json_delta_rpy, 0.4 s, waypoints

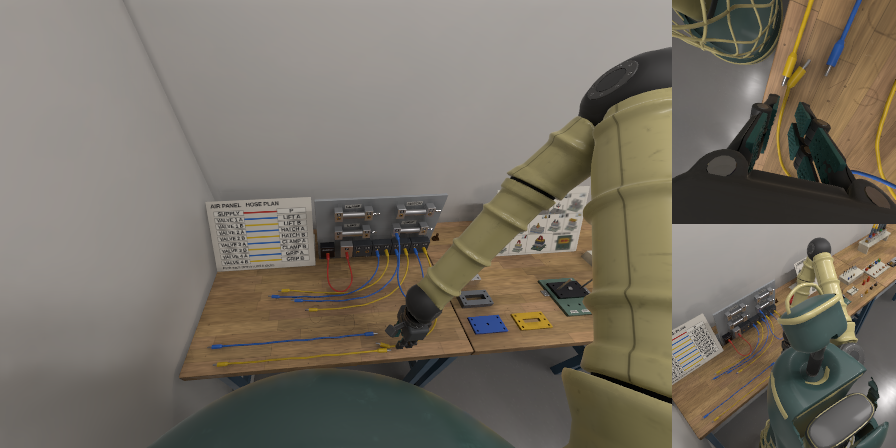R 422 -176 64, -1 2 -100, 98 21 0, 24. Head 6 43. Camera 133 7 810, 73 7 -68, 10 -100 0

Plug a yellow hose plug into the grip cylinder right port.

{"arm": {"position": {"x": -0.9, "y": -0.4, "z": -43.6}, "rotation": {"roll": 0.1, "pitch": -0.1, "yaw": -0.2}}, "head": {"pan": -0.1, "tilt": -0.1}}
